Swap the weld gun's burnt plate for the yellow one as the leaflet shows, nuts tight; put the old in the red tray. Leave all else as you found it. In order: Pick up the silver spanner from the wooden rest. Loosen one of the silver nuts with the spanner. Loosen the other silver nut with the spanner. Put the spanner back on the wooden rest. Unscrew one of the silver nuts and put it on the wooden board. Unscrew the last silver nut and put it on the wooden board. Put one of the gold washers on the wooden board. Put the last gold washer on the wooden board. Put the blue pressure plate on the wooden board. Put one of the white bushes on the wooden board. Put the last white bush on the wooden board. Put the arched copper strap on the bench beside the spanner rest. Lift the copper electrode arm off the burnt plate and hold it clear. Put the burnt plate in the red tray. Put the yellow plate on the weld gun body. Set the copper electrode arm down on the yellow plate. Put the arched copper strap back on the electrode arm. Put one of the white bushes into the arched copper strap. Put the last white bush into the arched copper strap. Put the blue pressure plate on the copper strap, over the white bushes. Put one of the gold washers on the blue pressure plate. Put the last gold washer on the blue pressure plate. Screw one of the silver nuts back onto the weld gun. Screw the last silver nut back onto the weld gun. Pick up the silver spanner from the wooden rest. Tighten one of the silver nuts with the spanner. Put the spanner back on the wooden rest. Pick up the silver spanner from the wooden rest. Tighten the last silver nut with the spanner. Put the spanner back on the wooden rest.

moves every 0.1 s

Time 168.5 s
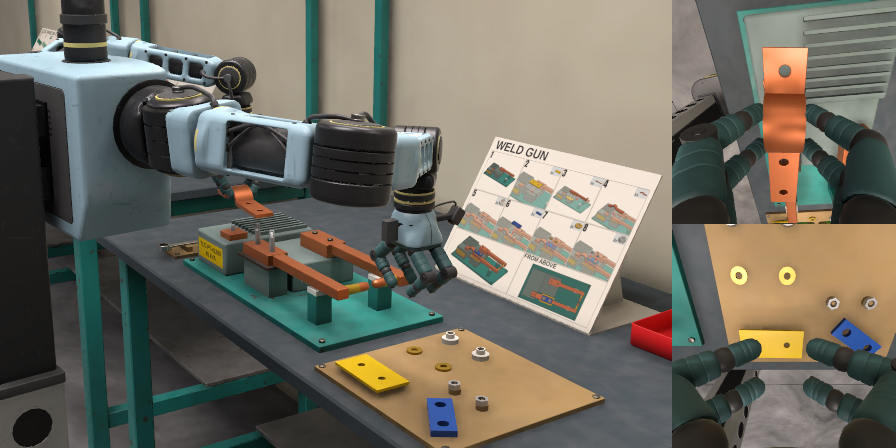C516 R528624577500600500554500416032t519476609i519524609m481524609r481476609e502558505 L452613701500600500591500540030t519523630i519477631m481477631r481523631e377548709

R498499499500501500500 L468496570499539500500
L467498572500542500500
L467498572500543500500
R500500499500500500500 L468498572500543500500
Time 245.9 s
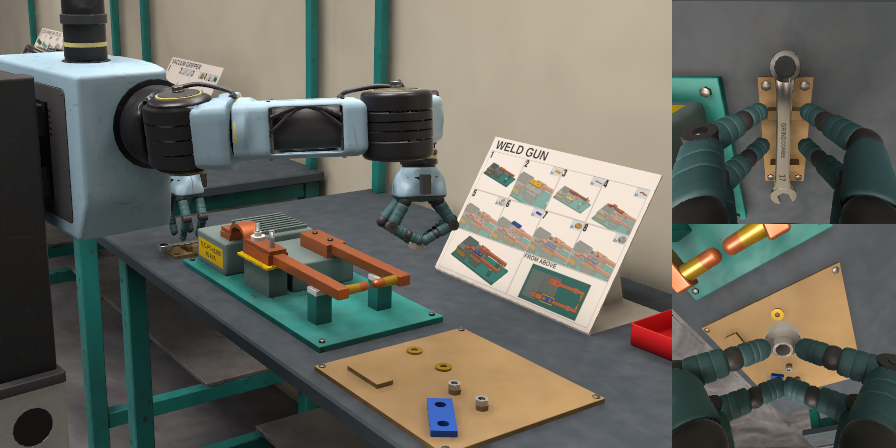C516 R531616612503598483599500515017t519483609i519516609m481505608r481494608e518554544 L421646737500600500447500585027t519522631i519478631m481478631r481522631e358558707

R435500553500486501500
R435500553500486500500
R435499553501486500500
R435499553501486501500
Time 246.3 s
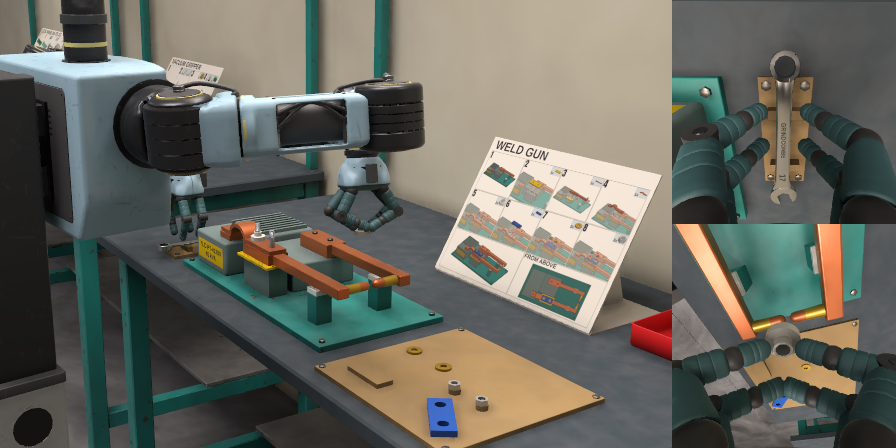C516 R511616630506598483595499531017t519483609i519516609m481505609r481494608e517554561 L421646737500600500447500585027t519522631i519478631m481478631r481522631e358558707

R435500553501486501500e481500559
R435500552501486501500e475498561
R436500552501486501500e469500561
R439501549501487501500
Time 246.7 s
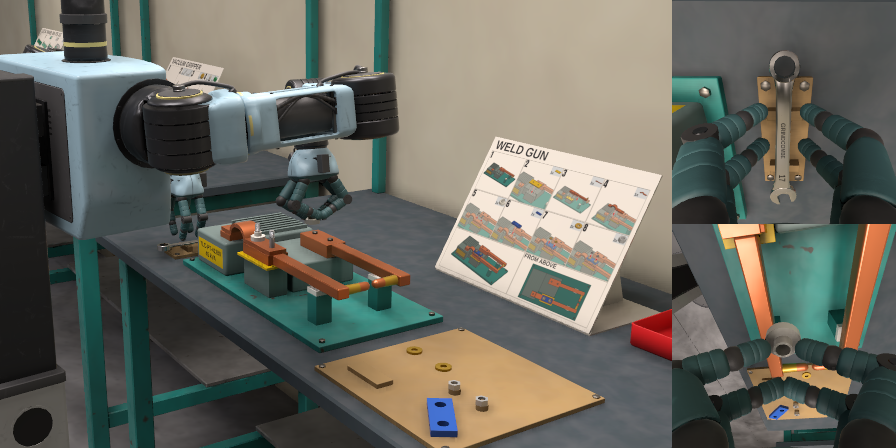C516 R490616648508598484589500546017t519483609i519516609m481505609r481494608e509554581 L421646737500600500447500585027t519522631i519478631m481478631r481522631e358558707

R448505542501489500500
R458508533501493500500
R469512524
R477513517502498501500
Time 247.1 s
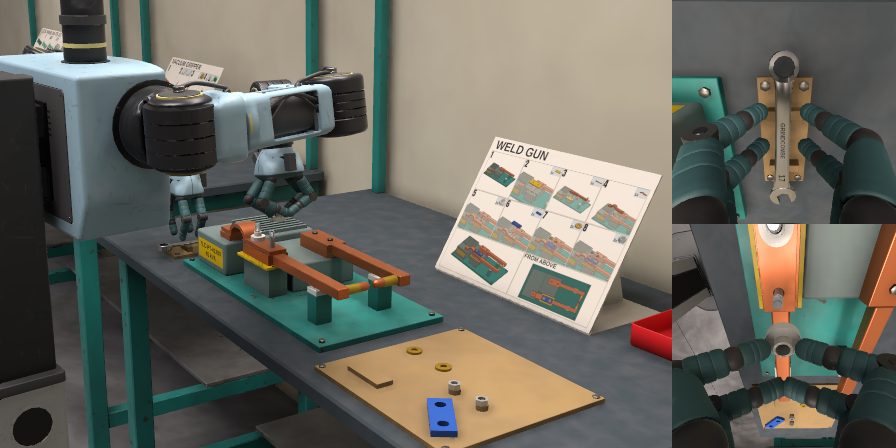C516 R476619659509598484585500552017t519483609i519516609m481505609r481494608e499556596 L421646737500600500447500585027t519522631i519478631m481478631r481522631e358558707

R486510510
R493506504
hold
hold
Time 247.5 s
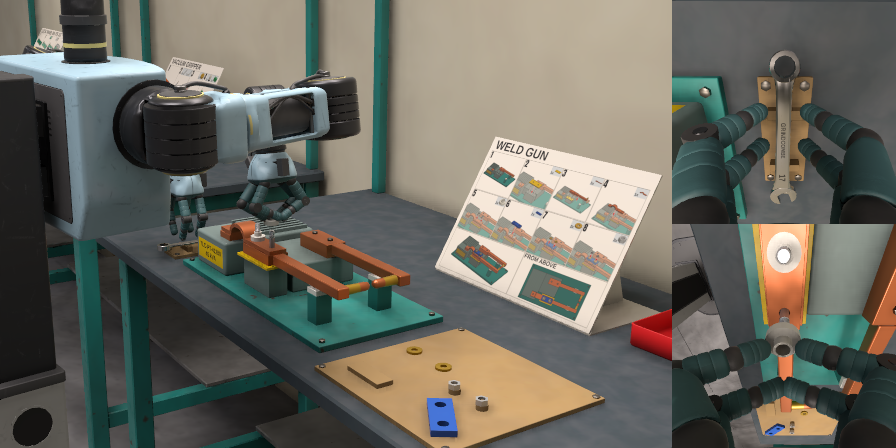C516 R474621662509599485585500553017t519483609i519516609m481505609r481494608e496557598 L421646737500600500447500585027t519522631i519478631m481478631r481522631e358558707

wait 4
R501499498
hold
hold
hold
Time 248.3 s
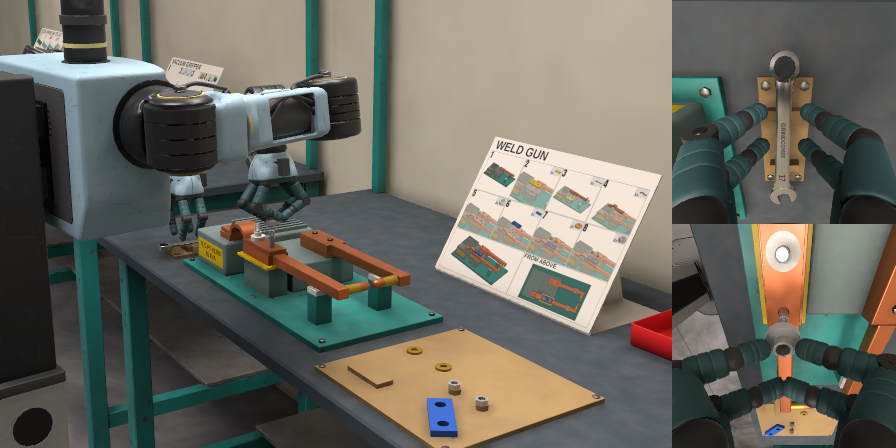C516 R474621662509599486585500553017t519483609i519516609m481505609r481494608e497557598 L421646737500600500447500585027t519522631i519478631m481478631r481522631e358558707

R500504499
R500507499500500499500
R500509498i500490493m500492494r500508494
R499508498
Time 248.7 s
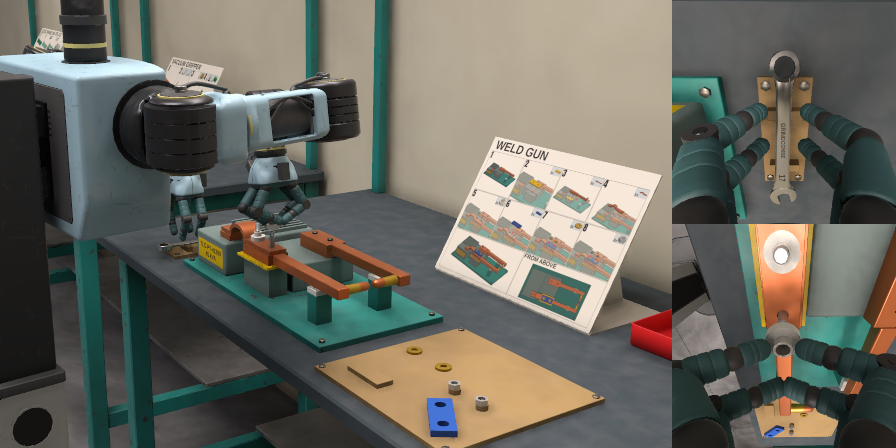C516 R474623662509598485585500553017t519483609i519516609m481505608r481494608e496558598 L421646737500600500447500585027t519522631i519478631m481478631r481522631e358558707

R499507498
R500506498
R500504498
hold
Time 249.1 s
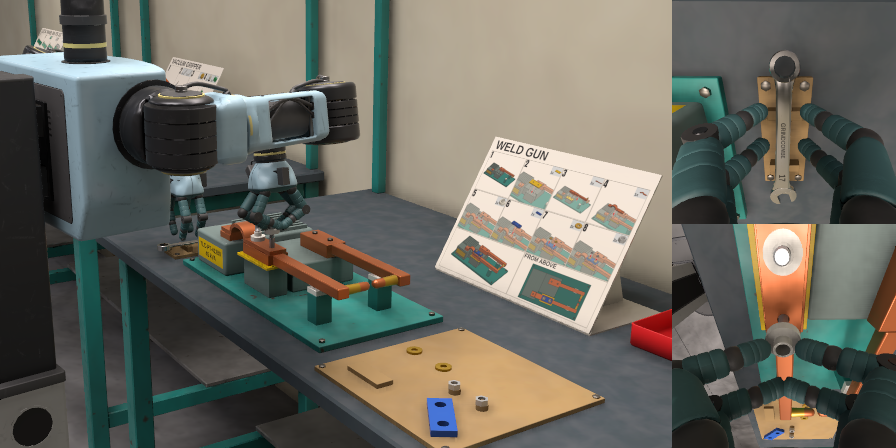C516 R474625662510598485585500553017t519483609i519516609m481505608r481494608e496559599 L421646737500600500447500585027t519522631i519478631m481478631r481522631e358558707

hold
hold
R500508499
R500517499
R500520498
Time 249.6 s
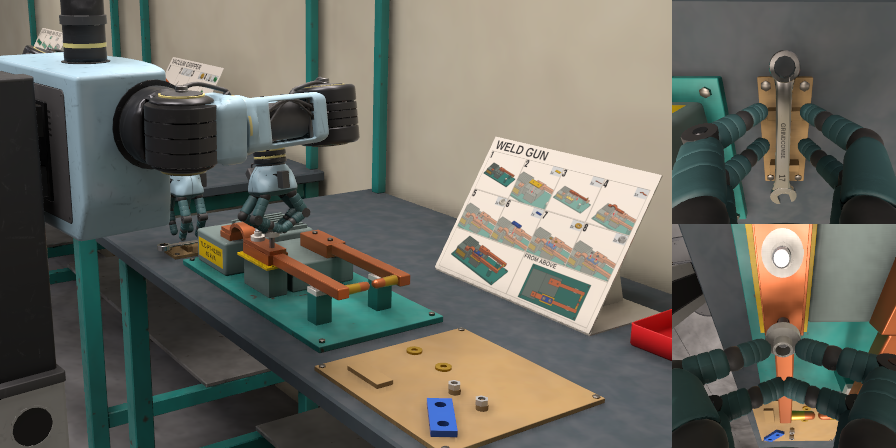C516 R474628662510598485585500553017t519483609i519516609m481505608r481494608e496561599 L421646737500600500447500585027t519522631i519478631m481478631r481522631e358558707

R500517498t500505497i500492494m500494495r500506495
R500510498t500502499i500497498m500498498r500502498
Rt500499500i500501500m500501500r500499500
Rt500496500i500504500m500503500r500497500
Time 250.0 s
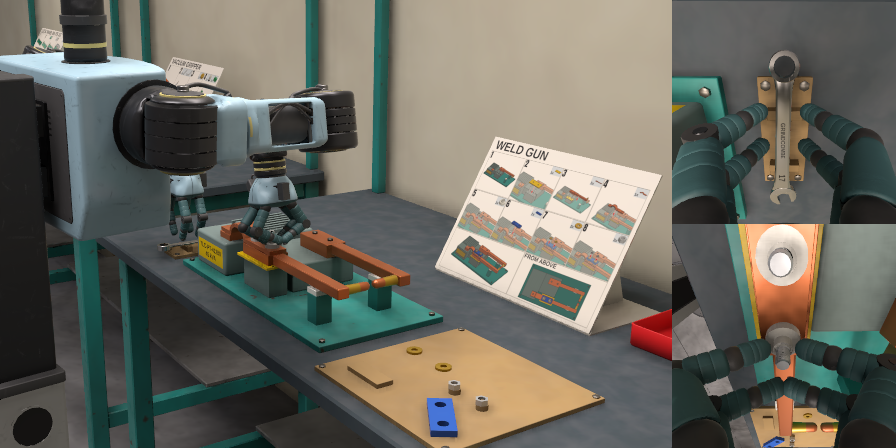C516 R474632662510598485585500553017t519483609i519516609m481506609r481493609e496563599 L421646737500600500447500585027t519522631i519478631m481478631r481522631e358558707

Rt500494500i500506500m500505500r500495500
Rt500492501i500508501m500515500r500485500
Rt500496500i500505500m500516500r500485500
Ri500503500r500488500
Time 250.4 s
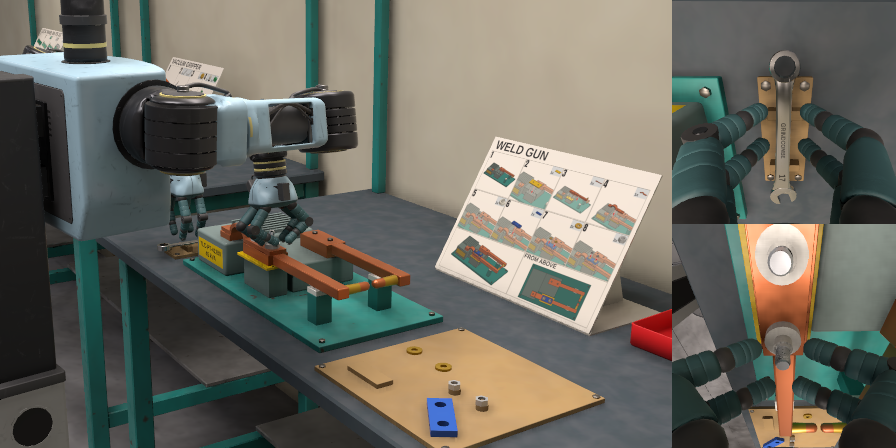C516 R474632661510598485585500553031t519476609i519523609m481517609r481482609e496563599 L421646737500600500447500585027t519522631i519478631m481478631r481522631e358558707

hold
hold
hold
R500493499
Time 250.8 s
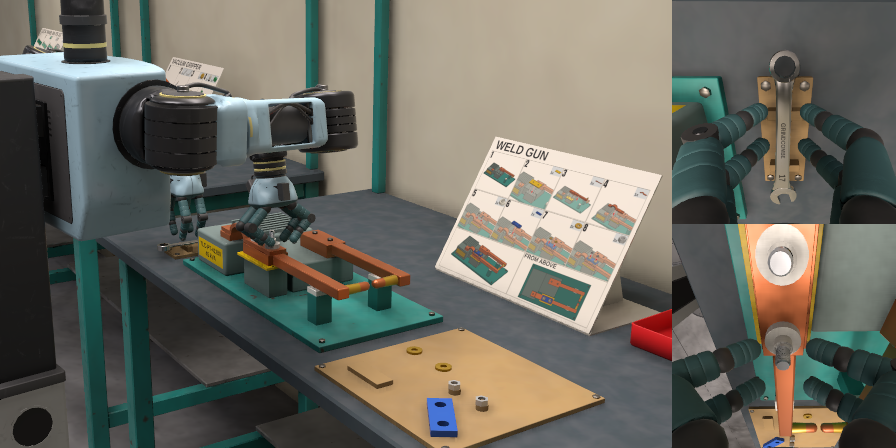C516 R474632661510598485585500553032t519476609i519524609m481524609r481476609e496563599 L421646737500600500447500585027t519522631i519478631m481478631r481522631e358558707

R500486499
R499477498
R501471496t500497502i500503502m500503502r500497502
R507464484
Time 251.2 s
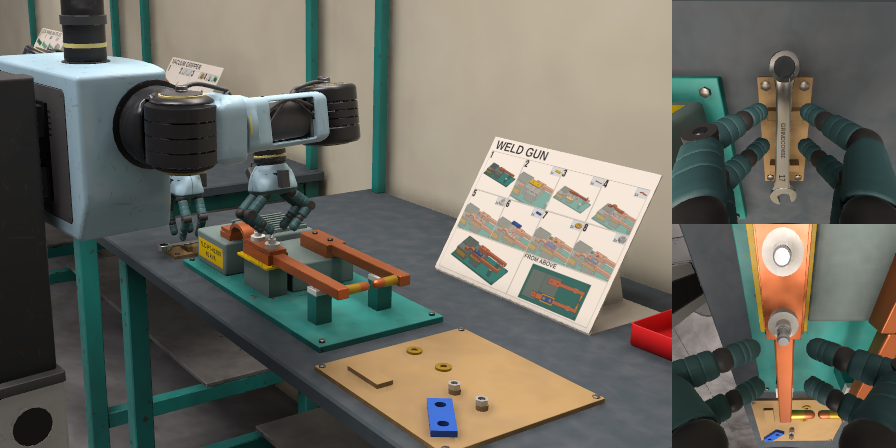C516 R474625661510599486585499553034t519475610i519525610m481525610r481475610e496560598 L421646737500600500447500585027t519522631i519478631m481478631r481522631e358558707

R515461470500502501500r500497502
R524468453501504501500t500499501
R531479440501507501500
R535489431501509501500
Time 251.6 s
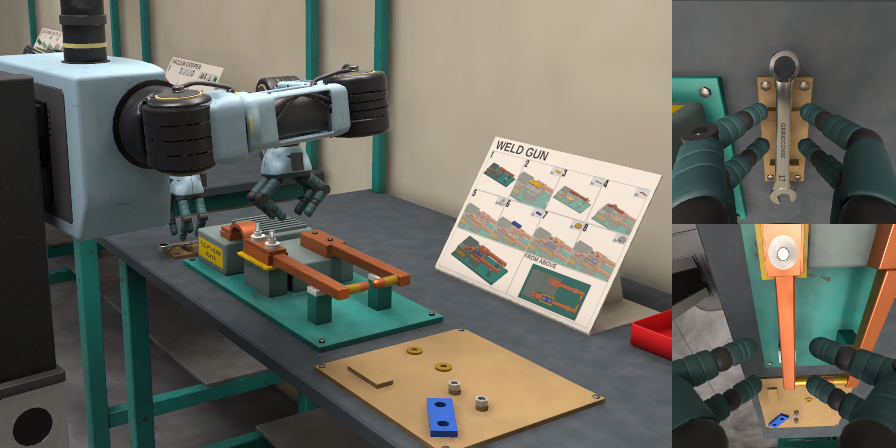C516 R482615647508599488587499549037t519473611i519527611m481527611r481473611e507554586 L421646737500600499447500585027t519522631i519478631m481478631r481522631e358558707

R536495428501511502500
R536498427501511502500
R536499427501512502500
R537500427502512502500
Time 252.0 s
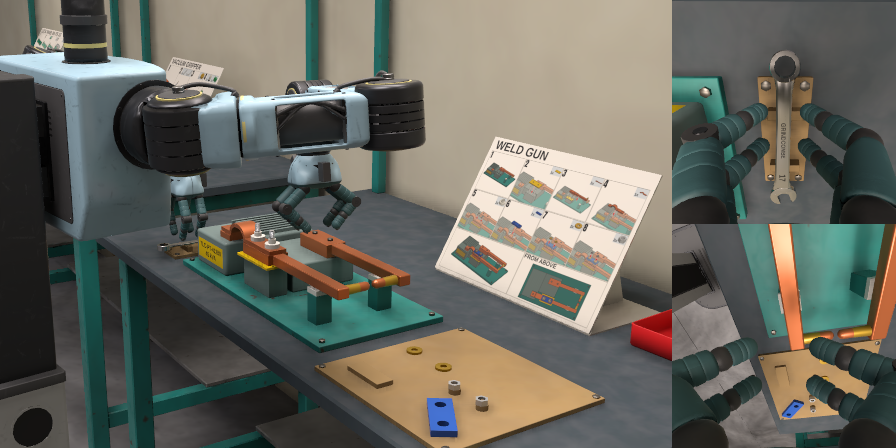C516 R494614623505599490593499538037t519473611i519527611m481527611r481473611e517554560 L421646737500600499447500585027t519522631i519478631m481478631r481522631e358558707

R537500427502512501500
R537501426502511501500e493503414
R536500426501511501500e484501416
R536500427501511501500
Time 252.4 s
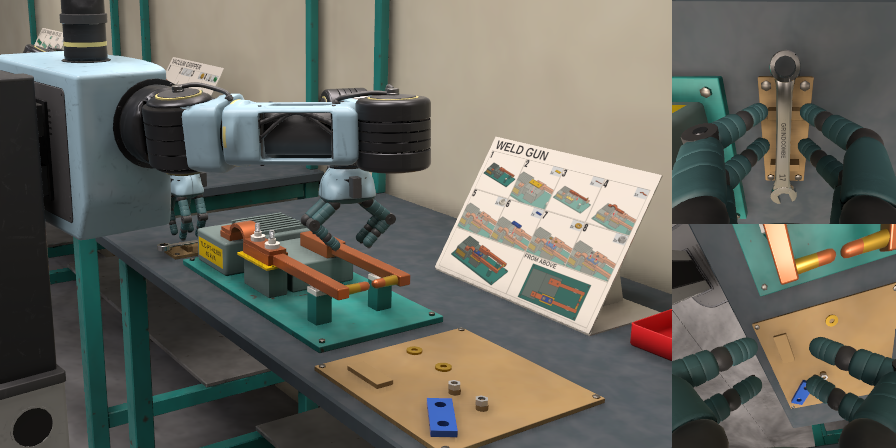C516 R506614600503600493597499526037t519473611i519527611m481527611r481473611e516555531 L421646737500600500447500585027t519522631i519478631m481478631r481522631e358558707

R536500427501511501500
R536500428502511501500
R536500427502511501500
R536501427502511500500
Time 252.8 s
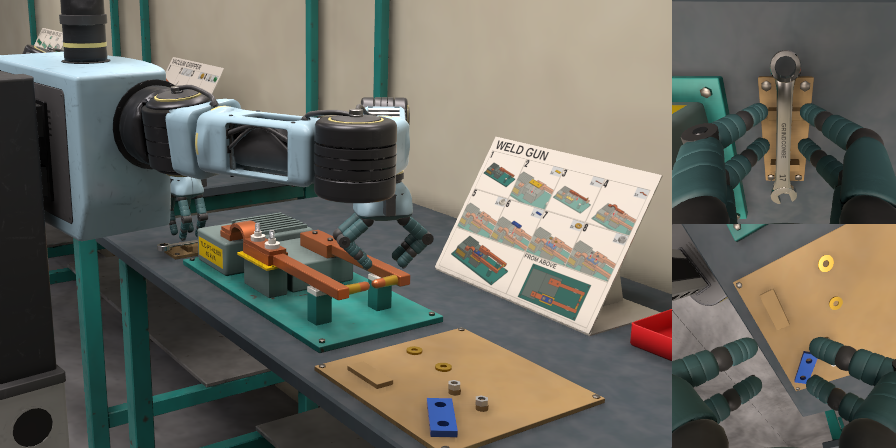C516 R518614576500600496599500514037t519473611i519527611m481527611r481473611e503557506 L421646737500600500447500585027t519522631i519478631m481478631r481522631e358558707

R536501427502511500500
R536503427502511500500
R536508429502511500500
R532525437501510499500
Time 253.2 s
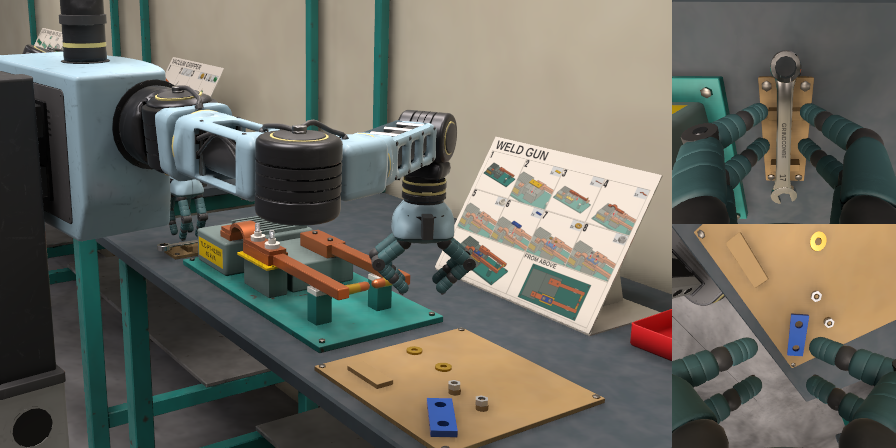C516 R530616553499600500600501501037t519473611i519527611m481527611r481473611e488559492 L421645737500600500447500585027t519522631i519478631m481478631r481522631e358558707

R526542447501508499500
R516560465500506499500e493503496 Le501499500
R509569479e504503503
R503569491e512503509
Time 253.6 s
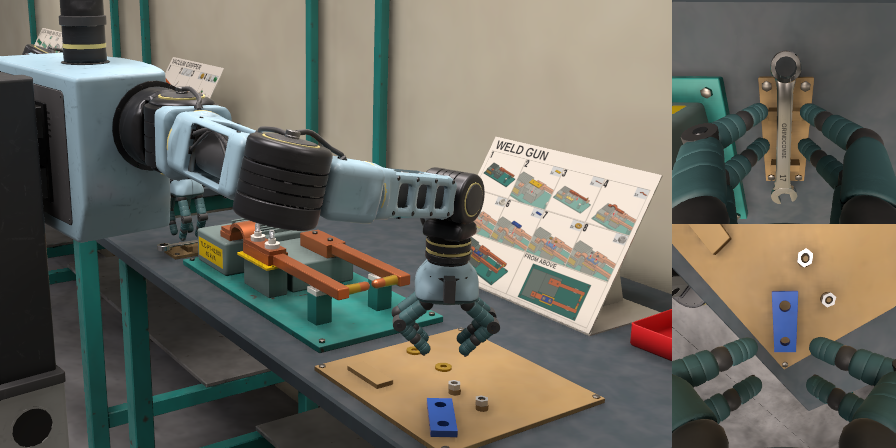C516 R536635542499600500600501495037t519473611i519527611m481527611r481473611e484560489 L421645737500600500447500585027t519522631i519478631m481478631r481522631e358558707

R500562496e515502510
R499549498
R498537498
R498522498
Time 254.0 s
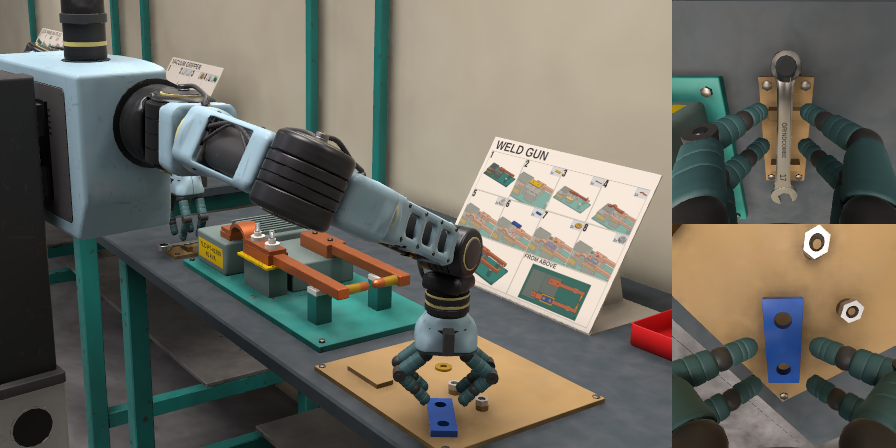C516 R536651542500600500600500495037t519473611i519527611m481527611r481473611e489560492 L421646737500600500447500585027t519522631i519478631m481478631r481522631e358557707

hold
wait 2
R499500500
hold
hold
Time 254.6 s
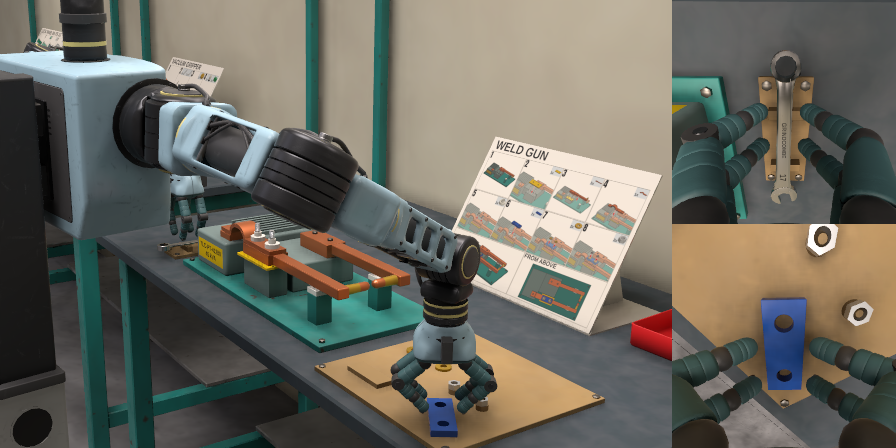C516 R536653542500600500600500495037t519473611i519527611m481527611r481473611e490560493 L421646737500600500447500585027t519522631i519478631m481478631r481522631e358557707

hold
R499500501
hold
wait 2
R499507500
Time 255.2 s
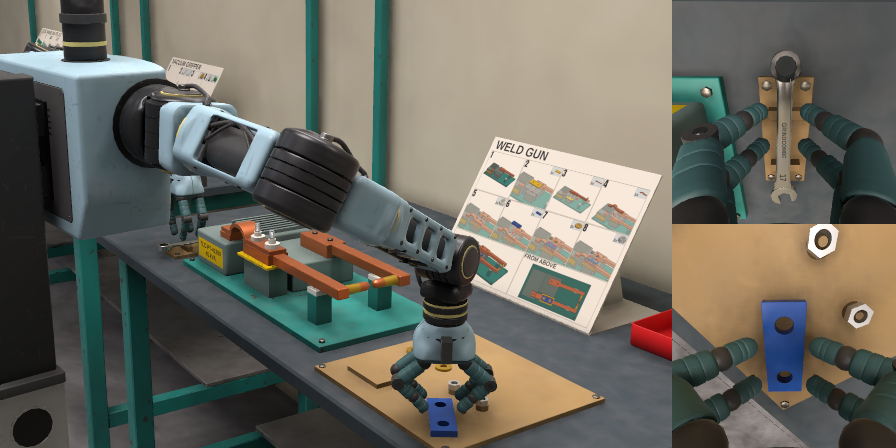C516 R536653542500600500600500495037t519473611i519527611m481527611r481473611e490560493 L421646737500600500447500585027t519522631i519478631m481478631r481522631e358557707

R499514500
R499518500
R499517500t500504498i500496498m500496498r500504498
R499511499t500510498i500490498m500490498r500510498
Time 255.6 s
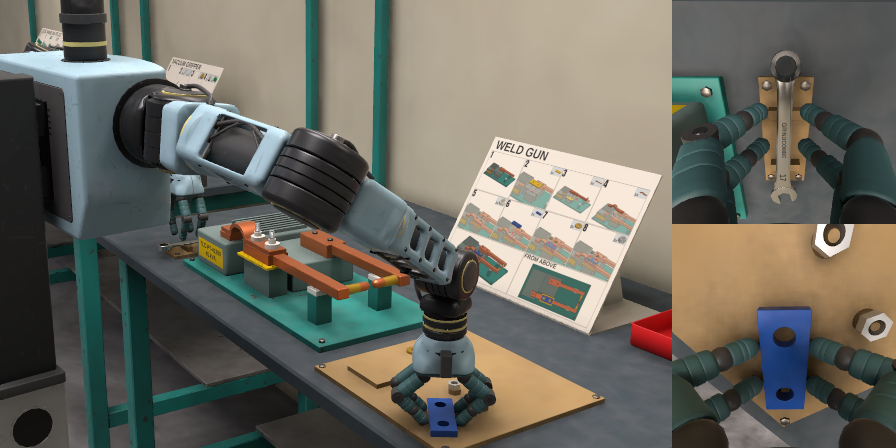C516 R536658542500600500600500495034t519475610i519525610m481525610r481475610e492561495 L421645737500600500447500585027t519522631i519478631m481478631r481522631e358557707

R499505499t500510498r500510498
Rt500500499i500498499m500498499r500501499
Rt500502497i500493496m500493496r500505496
Rt500505496i500488493m500488493r500510494
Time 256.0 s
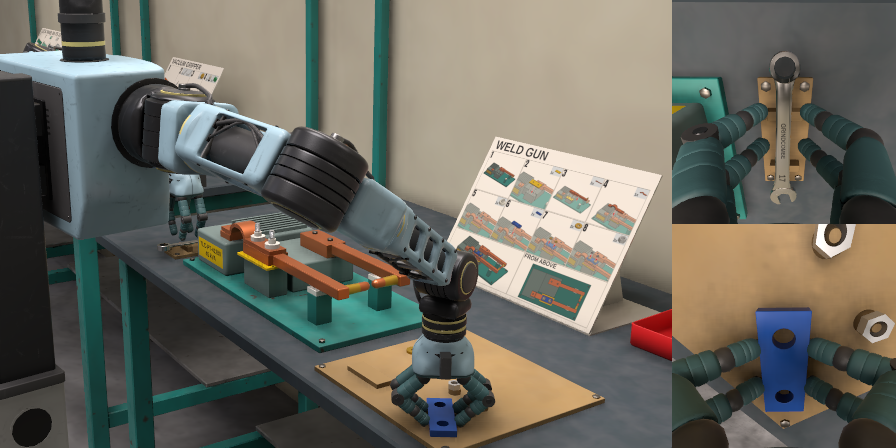C516 R536658542501600500600499495032t519476609i519524610m481524610r481476609e493561495 L421646737500600500447500585027t519522631i519478631m481478631r481522631e359557708

Rt500507496r500511494
R499498499
R499491499
R499478499
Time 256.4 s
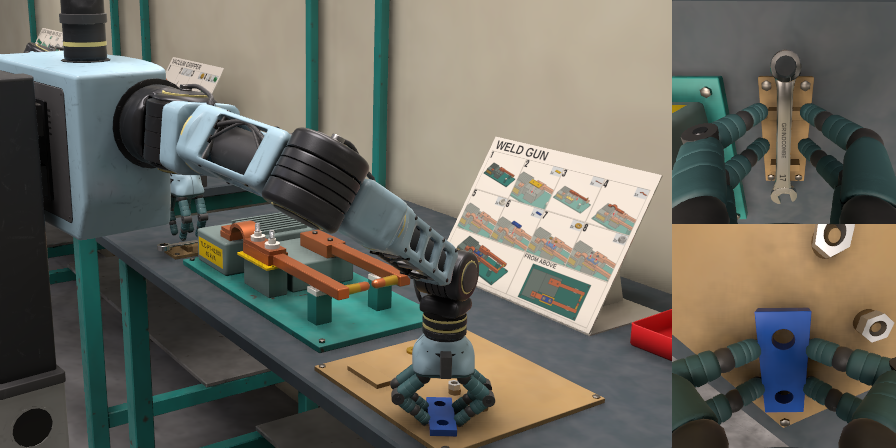C516 R536657542500600500600500495031t519476609i519523609m481523609r481477609e492561495 L421646737500600500447500585027t519522631i519478631m481478631r481522631e358557707

R499462499
R499444500
R498431501e479500487 L498500500
R495424507500499501500
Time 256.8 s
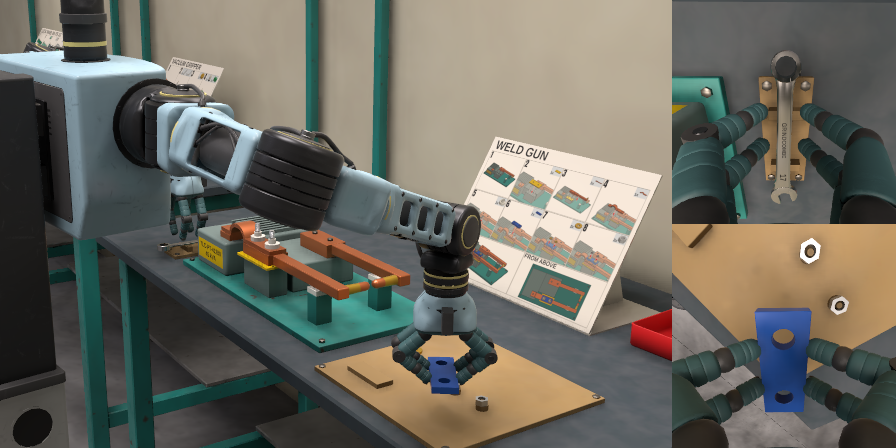C516 R536639542501600500600499495030t519477609i519523609m481523609r481477609e486560490 L421645737500600500447500585027t519522631i519478631m481478631r481522631e358557707

R490426517500497501500
R481439534500495501500
R473456550499493501500
R466474562499491501500
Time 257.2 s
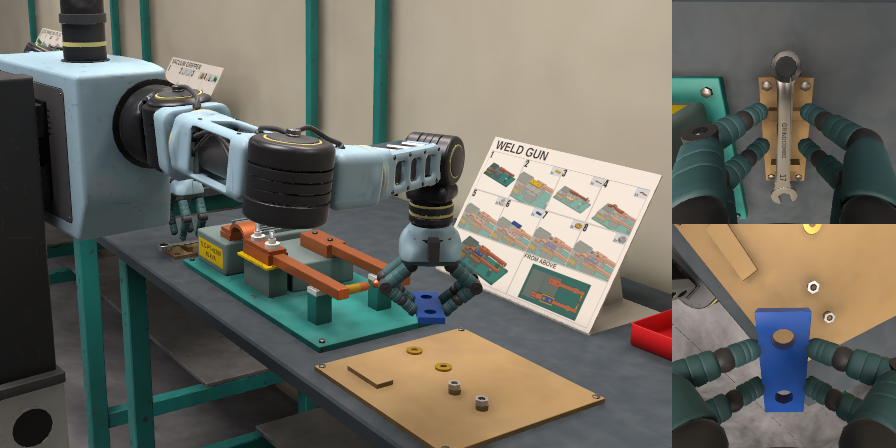C516 R530621554500600500600500500030t519477609i519523609m481523609r481477609e485559490 L421645737500600500447500585027t519522631i519478631m481478631r481522631e358557708

R462487568499490500500
R460495570500490500500
R459498571501490501500
R459498571501489501500e546494554 Le501500501
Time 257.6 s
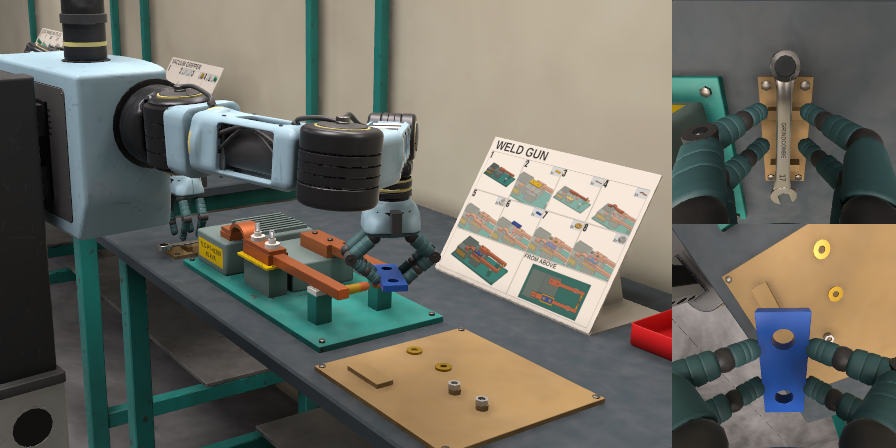C516 R518619577500600499599500512030t519477609i519523609m481523609r481477609e499558501 L421646737500600500447500585027t519522631i519478631m481478631r481522631e358557708

R459499572501489501500e544493563
R460499572501489500500e540492570
R460499572501490500500e534492577
R459498572501490500500
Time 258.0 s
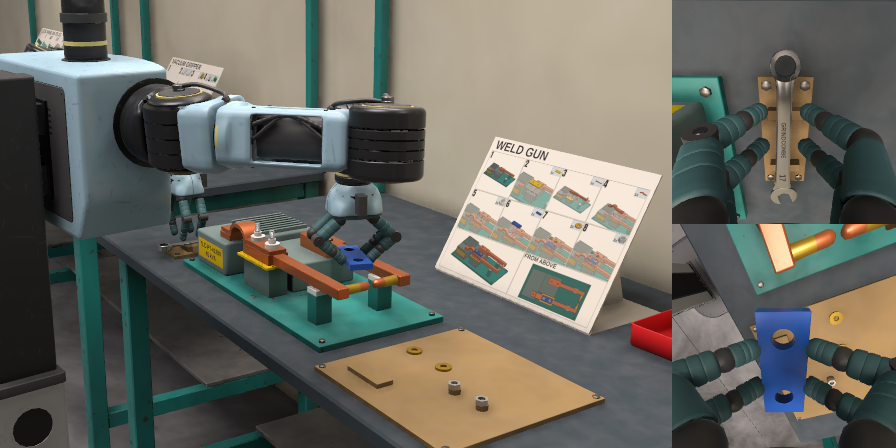C516 R505619601500600499597500523030t519477609i519523609m481523609r481477609e513556523 L421646737500600500447500585027t519522631i519478631m481478631r481522631e358558707

R459498571501490500500
R459498571501489500500
R459499571502489501500
R459499571502489501500
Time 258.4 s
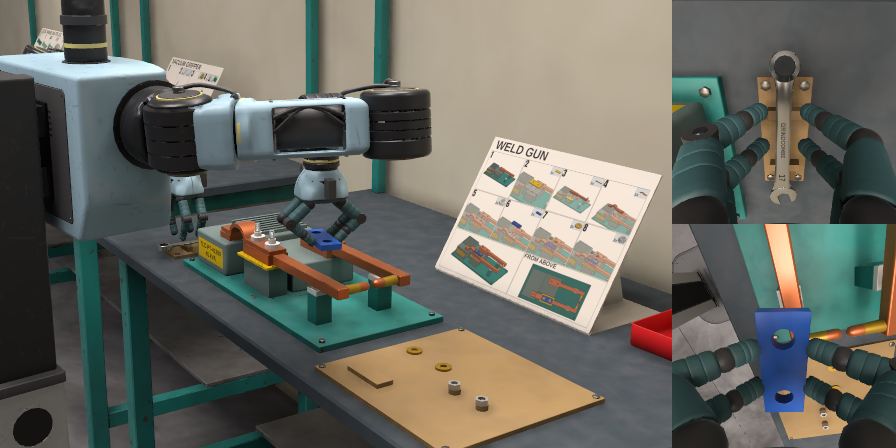C516 R493619625500600499594500535030t519477609i519523609m481523609r481477609e518555550 L421646737500600500447500585027t519522631i519478631m481478631r481522631e358558707

R459498571502490500500
R460498571501490500500
R460498571501490500500
R460499570502490500500
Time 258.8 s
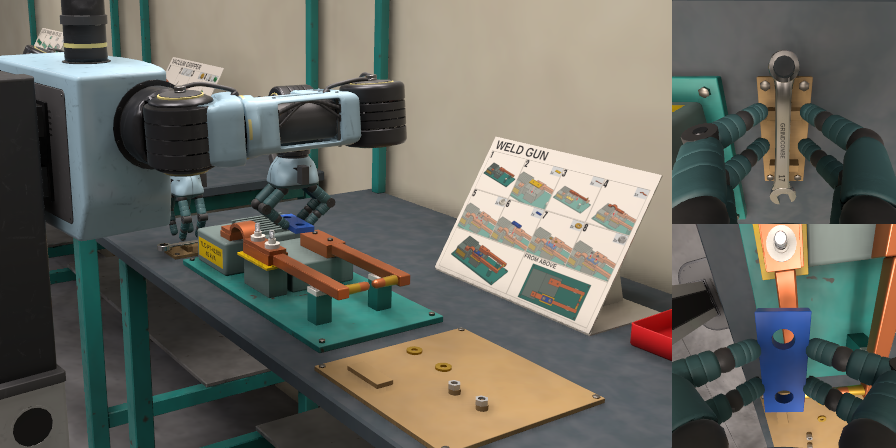C516 R480619649500600498589501545030t519477609i519523609m481523609r481477609e512556576 L421646737500600500447500585027t519522631i519478631m481478631r481522631e358558707

R462500566502490500500
R467504555502492500500
R474507543
R481511532502497500500
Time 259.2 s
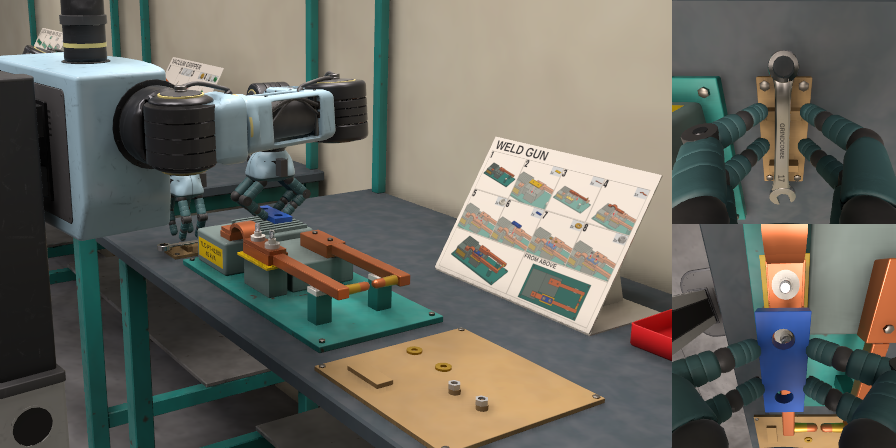C516 R470621667500600498585501552030t519477609i519523609m481523609r481477609e499558595 L421646737500600500447500585027t519522631i519478631m481478631r481522631e358558707

R486512523
R491509514
hold
hold
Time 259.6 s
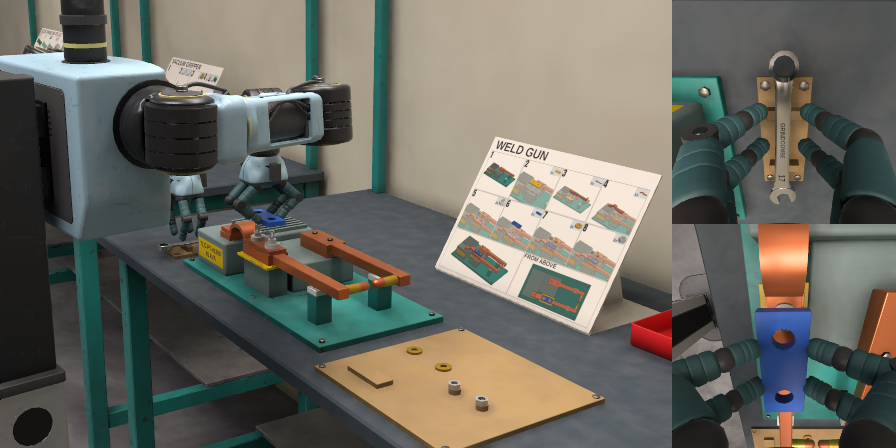C516 R467624672500600499585501553030t519477609i519523609m481523609r481477609e494560601 L421646737500600500447500585027t519522631i519478631m481478631r481522631e358558707

hold
hold
R500499498501500500500
hold
R500501499
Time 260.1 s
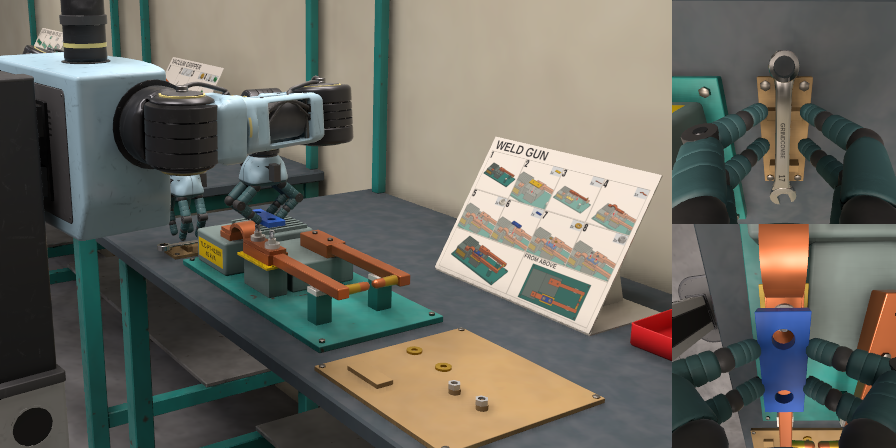C516 R467624672500600500585500553030t519477609i519523609m481523609r481477609e494560600 L421646737500600500447500585027t519522631i519478631m481478631r481522631e358558707

R500503499501500499500
R500506499
R499507499
R499506498
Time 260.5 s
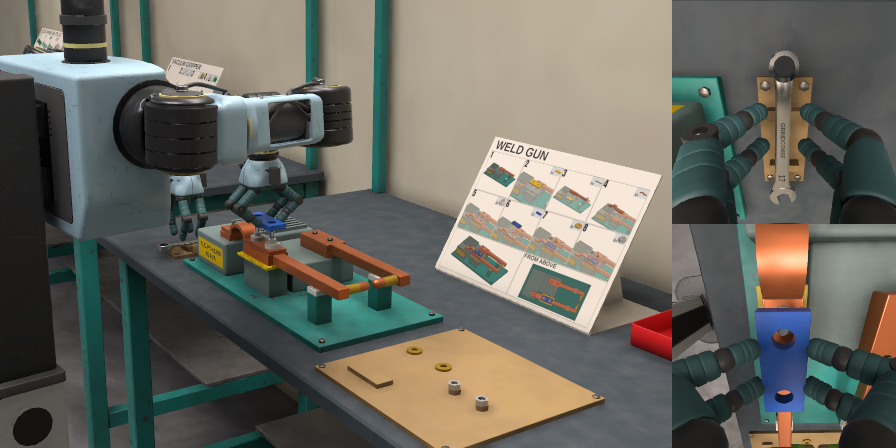C516 R467626672501600501585499553030t519477609i519523609m481523609r481477609e494561600 L421646737500600500447500585027t519522631i519478631m481478631r481522631e358558707

R500505498
R500504498
hold
hold
